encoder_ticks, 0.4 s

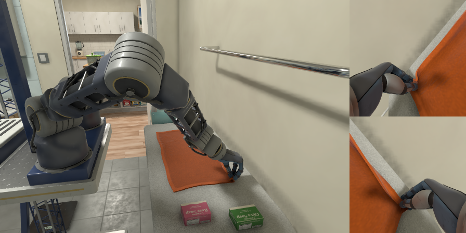R joints 47 62 48 115 30 -35 -67, 752 -195 903, 15 0 -99, 99 0 15, 0, tips 9 33 106, 16 45 106, 3 46 107, -11 38 102. L joints 60 75 63 113 -141 41 86, 750 226 902, 14 0 -99, -99 0 -14, 0, tips 15 -32 106, 17 -46 106, 4 -41 107, -11 -38 103. Torso joints 612. Camera 449 -755 1355, 16 92 -36, 98 -18 -1
2580,2749,2594,3353,2388,1655,1283,0,9,33,106,16,45,106,3,46,107,-11,38,102,2728,2896,2768,3339,449,2511,3030,0,15,-32,106,17,-46,106,4,-41,107,-11,-38,103,612

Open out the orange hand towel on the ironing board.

2578,2752,2594,3348,2382,1653,1285,26,12,18,104,18,61,105,3,60,106,-11,59,103,2728,2903,2770,3334,439,2509,3031,27,13,-18,104,18,-60,106,3,-59,107,-11,-60,103,612
